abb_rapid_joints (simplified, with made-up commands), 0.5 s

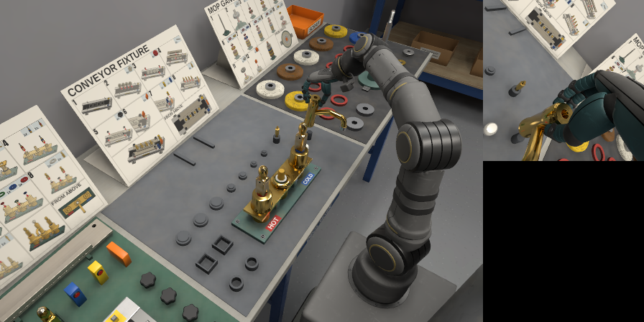R joints 18 3 -32 92 34 62 -59, 411 -254 155, 3 0 -100, 100 0 3, 24, tips 13 21 104, 21 57 105, 5 58 105. Torso joints 353. Base. Camera 85 541 779, 41 -56 -72, -81 -59 -1
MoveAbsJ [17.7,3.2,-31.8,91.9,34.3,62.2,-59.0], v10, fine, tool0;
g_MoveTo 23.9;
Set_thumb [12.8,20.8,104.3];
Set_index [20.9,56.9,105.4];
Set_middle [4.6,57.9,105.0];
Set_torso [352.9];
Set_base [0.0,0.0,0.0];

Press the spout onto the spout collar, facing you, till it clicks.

MoveAbsJ [11.8,-5.2,-24.8,77.0,19.7,77.6,-36.1], v300, fine, tool0;
g_MoveTo 8.9;
Set_thumb [15.7,49.6,93.3];
Set_index [18.8,43.1,101.3];
Set_middle [4.9,44.0,100.0];
